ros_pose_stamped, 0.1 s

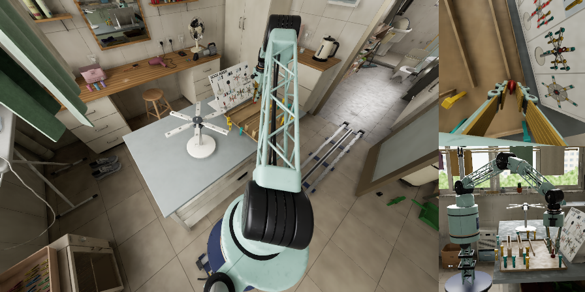R 711 -777 894, 0 0 -100, 93 -37 -1, 24. Base. Camera 39 163 1643, 48 -38 -79, -62 -78 0
pose: {position: {x: 0.7106, y: -0.7766, z: 0.8941}, orientation: {x: -0.828, y: -0.561, z: 0.000, w: 0.003}}
gripper: {position: 0.0242}
base: {forward: 0.0000, left: 0.0000, turn_left: 0.000}

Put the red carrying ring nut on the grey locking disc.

pose: {position: {x: 0.7098, y: -0.7761, z: 0.8897}, orientation: {x: -0.828, y: -0.561, z: -0.001, w: -0.001}}
gripper: {position: 0.0247}
base: {forward: 0.0000, left: 0.0001, turn_left: 0.000}
